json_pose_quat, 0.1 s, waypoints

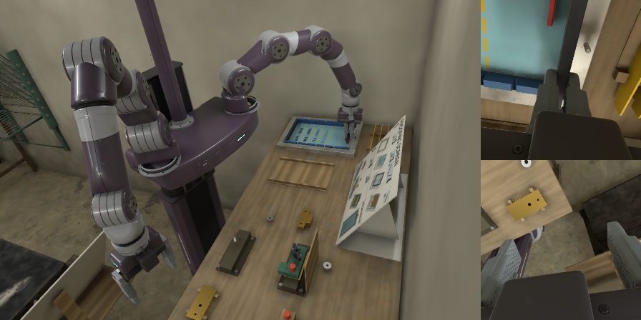R 322 -432 297, 0 0 -100, 0 -100 0, 94. L 283 589 70, 0 0 -100, 96 29 0, 10. Base. Camera 822 -565 904, -60 55 -59, 75 65 -15
{"right": {"position": [0.322, -0.432, 0.297], "rotation": [0.000, 1.000, 0.000, -0.001], "gripper": 0.094}, "left": {"position": [0.283, 0.589, 0.070], "rotation": [0.000, -0.594, -0.804, 0.001], "gripper": 0.010}, "base": [0.000, 0.000, 0.000]}

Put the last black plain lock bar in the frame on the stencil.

{"left": {"position": [0.283, 0.590, 0.061], "rotation": [0.001, -0.591, -0.806, 0.000], "gripper": 0.000}, "base": [0.000, -0.001, 0.000]}
